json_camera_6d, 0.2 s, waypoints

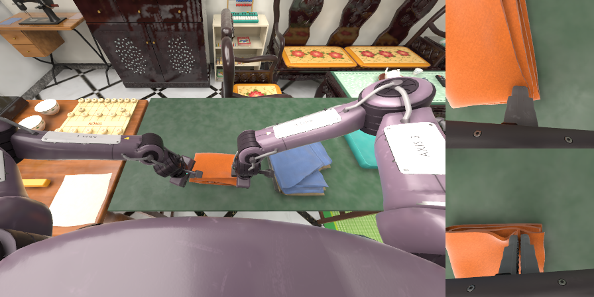R 79 128 650, 1 38 92, -8 92 -38, 3. L -135 121 664, 20 35 92, -36 90 -26, 0. Base. Head 2 58. Camera 1411, 0 -53 -84
{"right": {"position": [0.079, 0.128, 0.650], "rotation": [0.997, 0.067, -0.041, -0.078, 0.922, -0.379], "gripper": 0.003}, "left": {"position": [-0.135, 0.121, 0.664], "rotation": [0.913, 0.276, -0.299, -0.357, 0.897, -0.262], "gripper": 0.000}, "base": [0.000, 0.000, 0.000], "head": [0.037, 1.004]}

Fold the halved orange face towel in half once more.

{"right": {"position": [0.079, 0.123, 0.654], "rotation": [0.997, 0.068, -0.040, -0.078, 0.920, -0.384], "gripper": 0.004}, "left": {"position": [-0.136, 0.114, 0.669], "rotation": [0.916, 0.283, -0.286, -0.359, 0.895, -0.264], "gripper": 0.000}, "base": [-0.007, 0.000, 0.000], "head": [0.051, 1.005]}
